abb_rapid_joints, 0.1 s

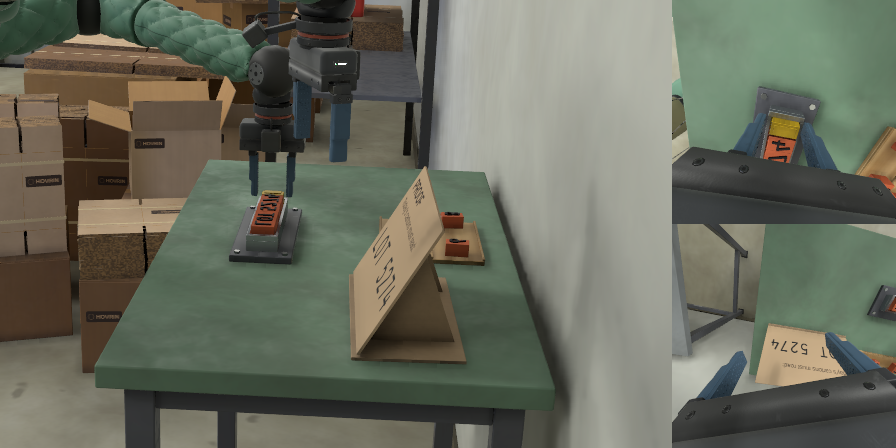R joints -18 124 28 117 -59 80 -142, 621 -400 280, 0 0 -100, 0 100 0, 110. L joints 99 39 -100 107 95 -83 -48, 746 111 57, 0 -1 -100, 91 -42 1, 50. Torso joints 616. Camera 97 -1664 625, 38 87 -32, 92 -39 4
T_ROB_R: MoveAbsJ [-18.3,124.3,27.7,117.1,-58.7,80.1,-141.8], vmax, fine, tool0;
T_ROB_R: g_MoveTo 110.0;
T_ROB_L: MoveAbsJ [98.6,39.3,-100.3,107.1,94.7,-82.6,-48.1], vmax, fine, tool0;
T_ROB_L: g_MoveTo 50.0;
Set_torso [615.8];

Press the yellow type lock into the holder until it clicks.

T_ROB_R: MoveAbsJ [-18.4,124.2,27.7,117.0,-58.8,80.1,-141.9], vmax, fine, tool0;
T_ROB_L: MoveAbsJ [99.2,39.1,-99.8,106.9,95.4,-83.4,-48.3], vmax, fine, tool0;
